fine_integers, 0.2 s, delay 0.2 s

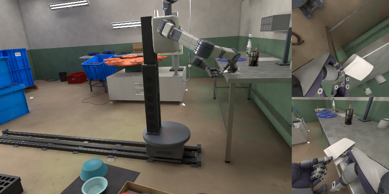R 498 -11 824, -44 34 -83, 66 75 -5, 71, tips 15 -12 123, 15 103 125, 6 44 74, -10 40 67, -21 39 60. L 474 38 817, 100 7 0, -1 3 100, 0, tips 15 -39 126, 16 -52 126, 6 -45 63, -10 -43 56, -22 -42 51. Base. Camera 303 -1618 1146, -27 91 -30, 96 26 -7
49845,-1099,82424,-9267,-23864,-2231,7069,1533,-1225,12300,1537,10328,12452,577,4360,7443,-1005,3996,6658,-2147,3869,6014,47424,3770,81666,11518,12685,12431,0,1494,-3914,12566,1644,-5245,12586,620,-4483,6267,-1034,-4313,5566,-2177,-4202,5064,0,0,0

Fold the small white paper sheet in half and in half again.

49773,-1198,81002,-9268,-23844,-2214,7212,1468,-1162,12289,1555,10602,12343,620,4417,7521,-1046,3995,6581,-2156,3887,5966,47412,3782,81607,11523,12691,12424,0,1690,-5654,11961,1932,-3761,12045,620,-4485,6257,-1057,-4347,5551,-2131,-4200,5054,-6,-2,0
